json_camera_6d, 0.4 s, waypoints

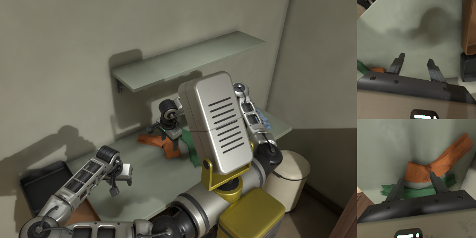R -40 103 1258, 0 67 74, -66 -56 50, 67. L -215 233 1073, 2 55 84, -100 -2 4, 60. Base. Camera 917, 0 -80 -60
{"right": {"position": [-0.040, 0.103, 1.258], "rotation": [-0.748, 0.490, -0.447, -0.663, -0.558, 0.498], "gripper": 0.067}, "left": {"position": [-0.215, 0.233, 1.073], "rotation": [-0.038, 0.835, -0.548, -0.999, -0.021, 0.037], "gripper": 0.060}, "base": [0.000, 0.000, 0.000]}

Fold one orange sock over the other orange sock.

{"right": {"position": [-0.045, 0.101, 1.266], "rotation": [-0.515, 0.622, -0.590, -0.857, -0.348, 0.381], "gripper": 0.071}, "left": {"position": [-0.215, 0.233, 1.073], "rotation": [-0.038, 0.835, -0.548, -0.999, -0.022, 0.037], "gripper": 0.060}, "base": [0.000, 0.000, 0.000]}
